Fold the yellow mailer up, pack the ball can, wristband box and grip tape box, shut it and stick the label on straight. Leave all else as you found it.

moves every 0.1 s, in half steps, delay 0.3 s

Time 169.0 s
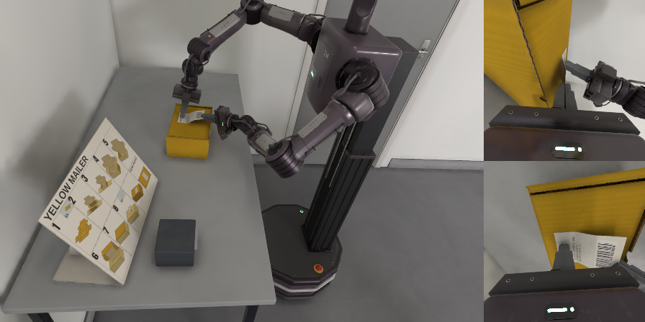C540 R455684533482597483598518499000e520583587 L477679530415520548478402503000e548642424

hold
hold
L513496492
L532488480
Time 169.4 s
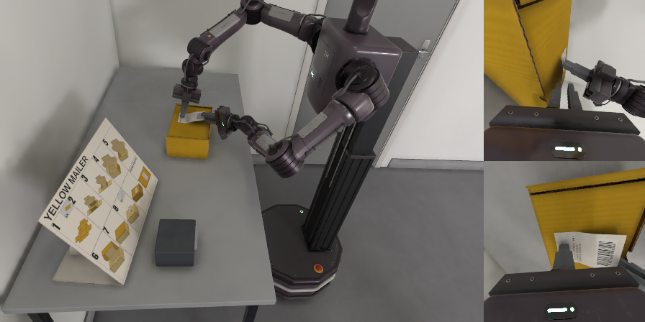C540 R455684533482597483598518499000e520583587 L478679530415520548479402503012e548642425

L544478466500500500540e507486461
L549470457500500500540
L546462452502500500540
R504508499 L544458448500500500539
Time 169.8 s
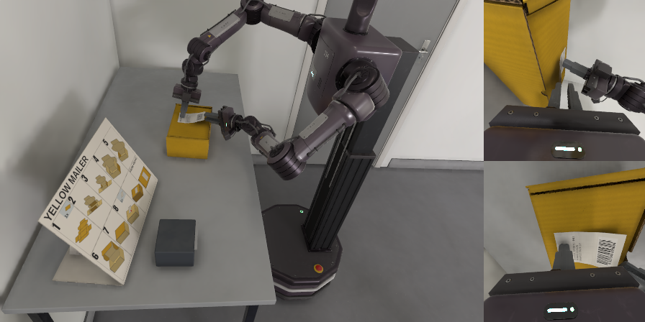C540 R455684533482597483598518499000e520583587 L482677527415520548479402503019e549642422

R504502499 L543454444500500500500
R504488499 L545454442
R512476498 L545454442
R526466499 L547452443e527466446
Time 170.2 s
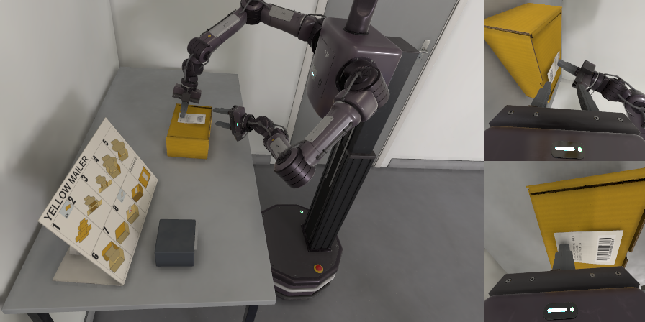C540 R455684533482597483598518499000e520583587 L493669516415521549478402503059e553637410

R540472501 L539462459
R549488502 L518482482
R539510503
R520528501
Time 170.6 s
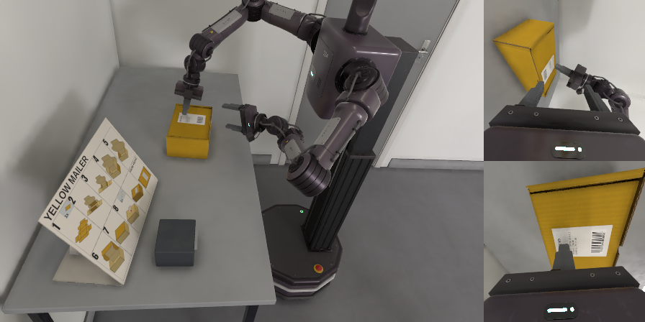C540 R459680533483597483598518499000e522580590 L502659504415521549478403503080e559631397

R508532499
R502520500
R504512499
R504510499
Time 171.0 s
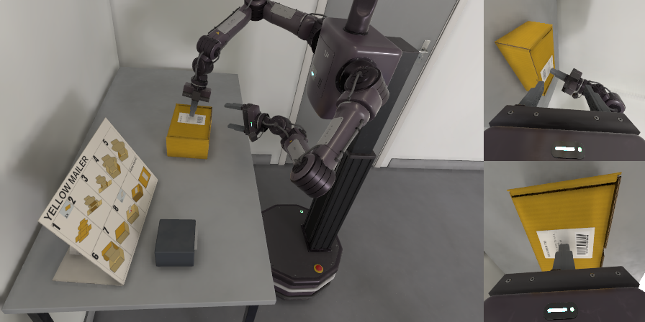C540 R466683534483597483598517499000e524581594 L503658503415520549478402503080e561629395

R504512499
hold
hold
hold
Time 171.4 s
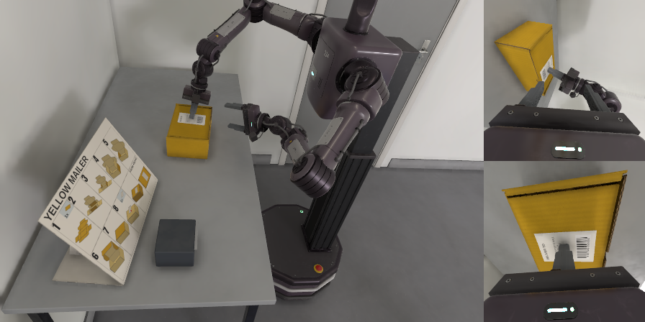C540 R465685533482597483598518499000e523583594 L503658503415520549478402502080e561629395

R504504499
R504490499e499488496
R516482500e505486505
R536482499e510492517
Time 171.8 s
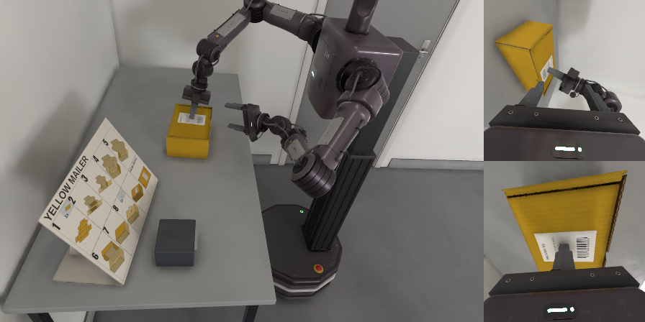C540 R465685533482597483598518499000e523583593 L503658503415520549478402502080e561629395

R544492500e513496522
R540504501e508500513
R528514500
R512514498
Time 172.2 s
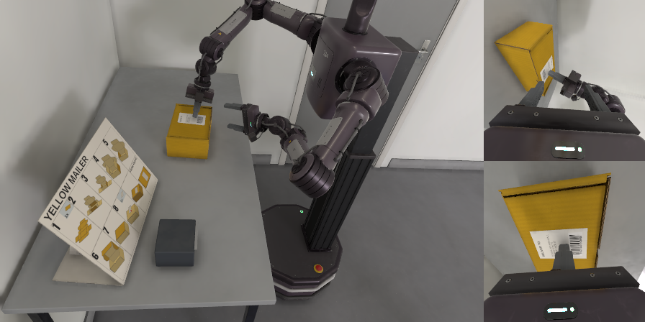C540 R470682533483597483598517499000e525580596 L503658503415520549478402502080e561629395

R504514499
R502512500
R502512500
hold
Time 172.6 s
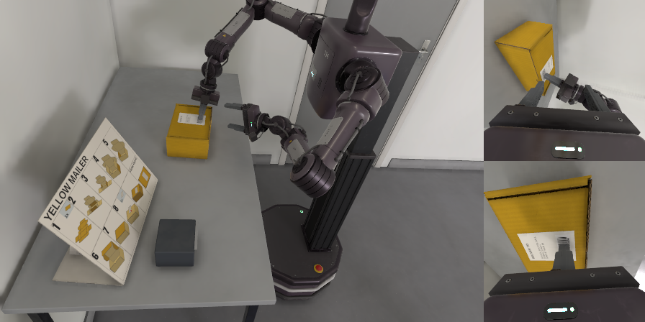C540 R475685533483597483598517499000e526581598 L503658503415520549478402502080e561629395

hold
hold
hold
hold
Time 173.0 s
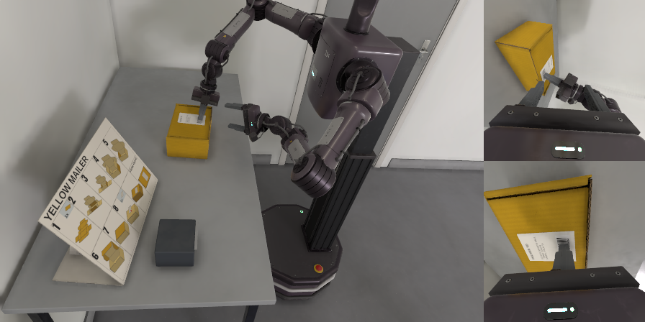C540 R475685533482597483598518499000e526581598 L503658503415520549478402502080e561629395

R502486502
R503462504500500500540
R503442520498500500540
R506438544498500500540
R505438556500500500540
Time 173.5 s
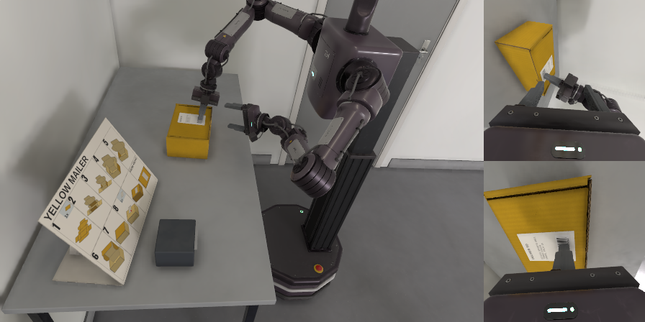C540 R475684534483597484599517499000e526581598 L503658503415520549478402502080e561629395

R506440560500500500540e537474535
R504442560500500500540
R504444562500500500540
R504442560500500500536
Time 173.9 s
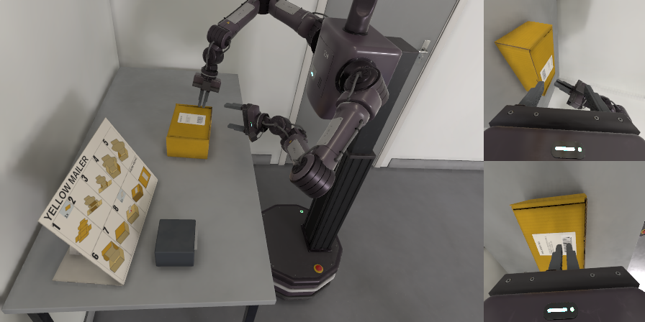C540 R475672542483597483598518499015e533576606 L503658503415520549478402502080e561630395

R505444556
R504466534
hold
hold
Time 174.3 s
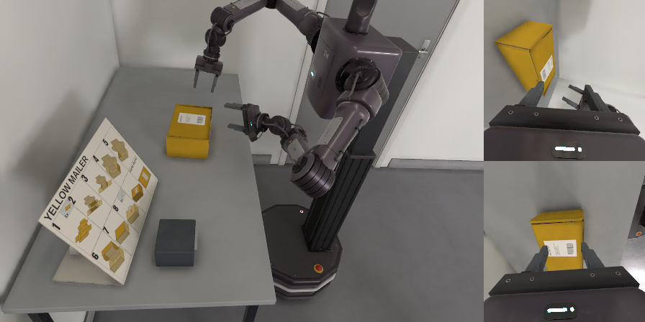C540 R475659556482597482598518499072e543572615 L503658503415520549478402502080e561629395

hold
R502498498
hold
R504496497
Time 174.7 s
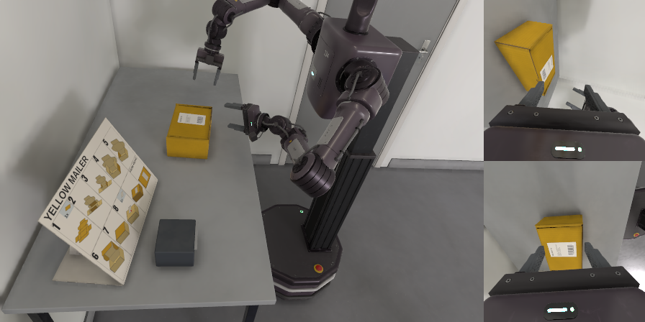C540 R476655560482597482598518499080e545572617 L503658503415520549478402502080e561629395

hold
hold
hold
hold
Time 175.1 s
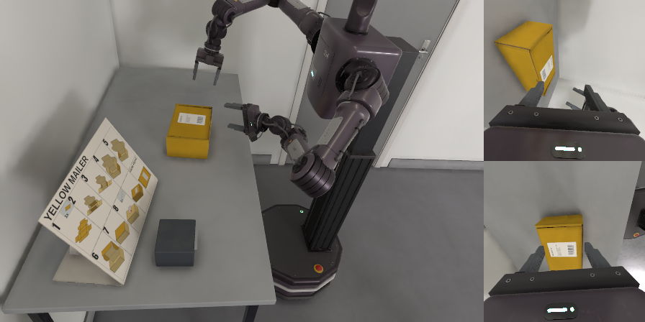C540 R476655560482597483598518499080e545572617 L503658503415520549478402502080e561629395

hold
hold
hold
hold
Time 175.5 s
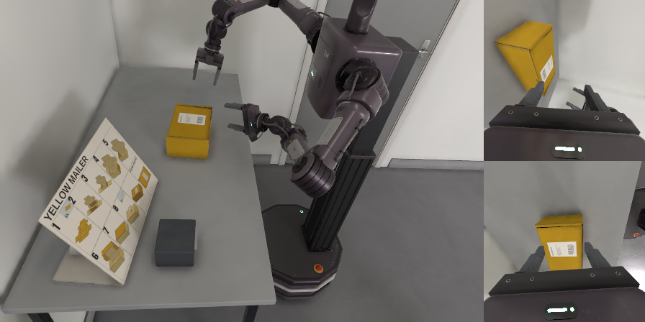C540 R476655560482597483598518499080e545572617 L503658503415520549478402502080e561629395

hold
hold
hold
hold
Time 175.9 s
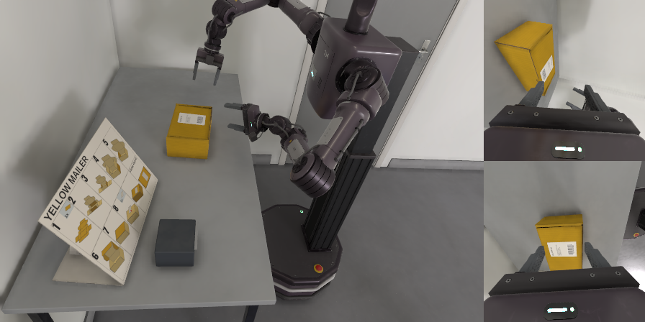C540 R476655560482597483598518499080e545572617 L503658503415520549478402502080e561629395

done
